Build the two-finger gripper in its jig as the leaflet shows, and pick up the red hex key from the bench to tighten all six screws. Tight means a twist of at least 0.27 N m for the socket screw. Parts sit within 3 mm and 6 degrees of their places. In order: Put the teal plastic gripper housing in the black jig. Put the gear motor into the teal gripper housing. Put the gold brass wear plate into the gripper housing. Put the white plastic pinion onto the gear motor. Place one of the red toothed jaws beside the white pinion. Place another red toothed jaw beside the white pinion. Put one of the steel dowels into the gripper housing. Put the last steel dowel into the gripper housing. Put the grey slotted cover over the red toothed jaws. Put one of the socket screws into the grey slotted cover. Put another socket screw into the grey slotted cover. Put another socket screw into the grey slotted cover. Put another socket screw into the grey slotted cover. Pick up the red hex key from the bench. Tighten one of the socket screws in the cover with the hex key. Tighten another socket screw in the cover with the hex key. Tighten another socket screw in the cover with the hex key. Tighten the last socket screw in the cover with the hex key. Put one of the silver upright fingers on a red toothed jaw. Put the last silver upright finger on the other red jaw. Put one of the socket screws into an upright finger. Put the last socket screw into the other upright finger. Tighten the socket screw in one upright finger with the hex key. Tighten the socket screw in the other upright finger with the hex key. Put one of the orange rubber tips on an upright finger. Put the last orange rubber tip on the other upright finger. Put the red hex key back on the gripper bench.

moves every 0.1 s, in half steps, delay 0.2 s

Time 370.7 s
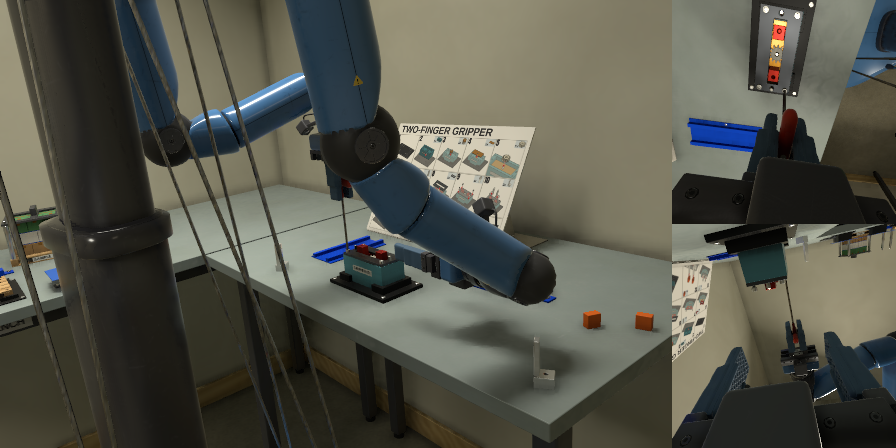C517 R527581486444499583417500444080e505525422 L496566526501600499418500443016e424525496

L498502501500512500500
hold
hold
L500502500501492502500
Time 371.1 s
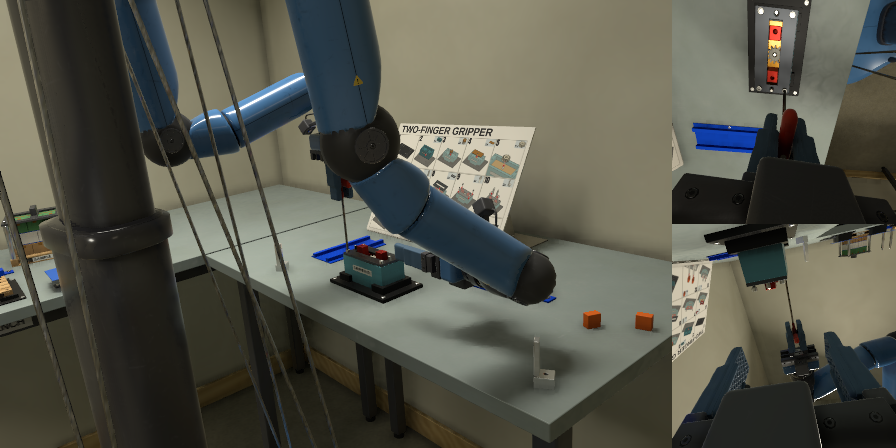C517 R527581486444499583417500444080e505525422 L496566526501600499414500448016e424525496

L500502500501484502500
L498498501500486500500
L498494501
L498492501
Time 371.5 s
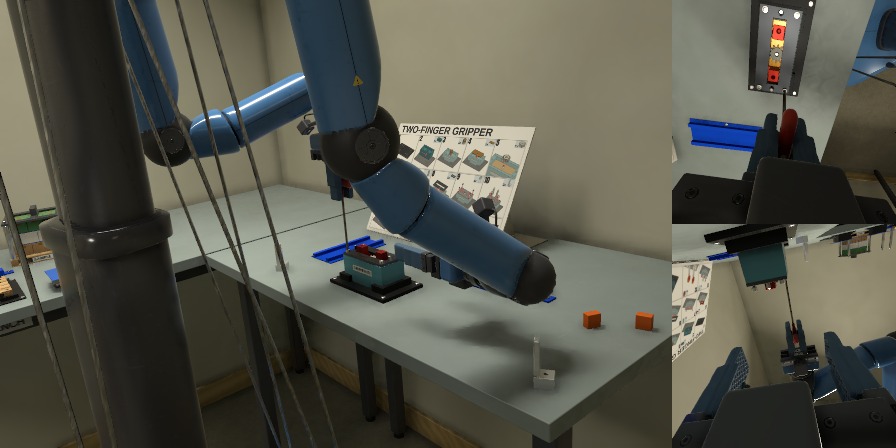C517 R527581486444499583417500444080e505525422 L496566526500600500418500443016e424525496

L500492500501498502500
L502492499501488502500
L502490499500476500500
L502488499500462500500
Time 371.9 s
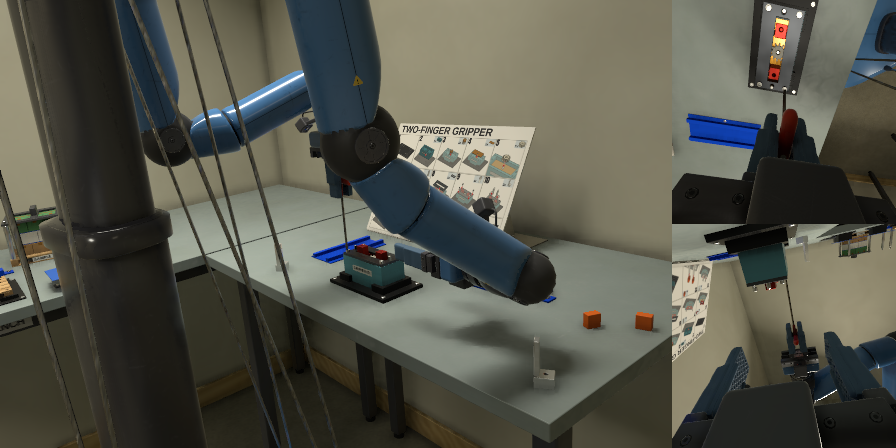C517 R527581486444499583417500444080e505525422 L496565526500600500420500440016e424525496

L503486497500448500500
L506484495500432500500
L514484491500420500500
L521488488500412500500
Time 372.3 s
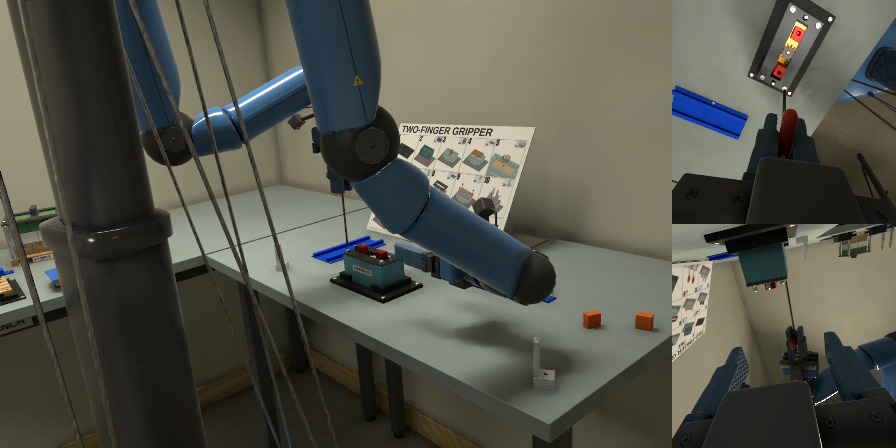C517 R527581486444499583417500444080e505525422 L496562526500600500445500416016e425525496

L526494484499408498500
L529496481499406498500
L530496480498406501500
L529498481498406501500
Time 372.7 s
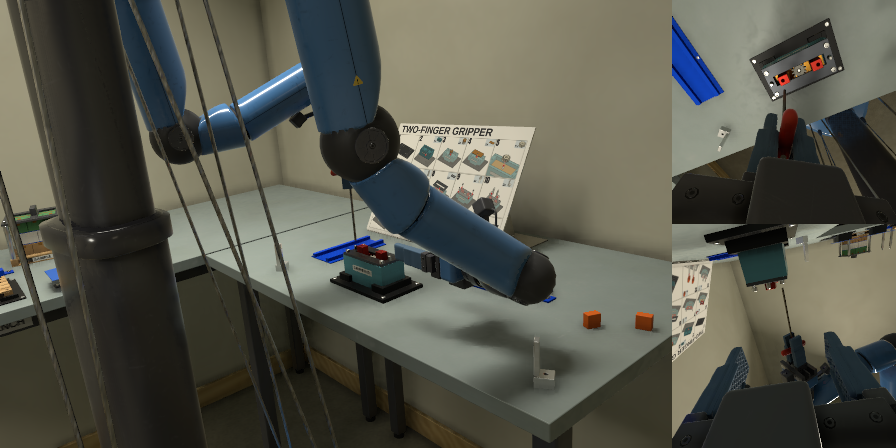C517 R527581486444499583417500444080e505525422 L501560523500600500510500401016e428524497

L530500480500406500500
L530500480500406500500
L530498480499406498500
L530498480499404498500
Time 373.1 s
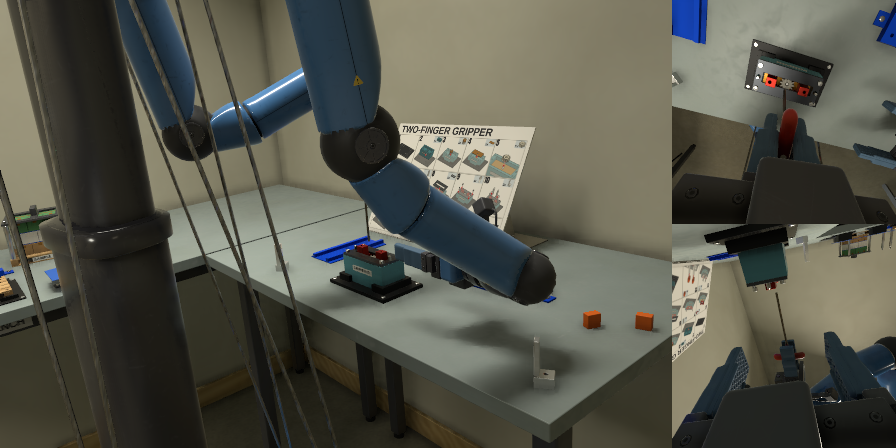C517 R527581486444499583417500444080e505525422 L509560518500600500579500439016e435523498

L530500480500404500500
L529502481500406500500
L527502483500406500500
L524504485500406500500
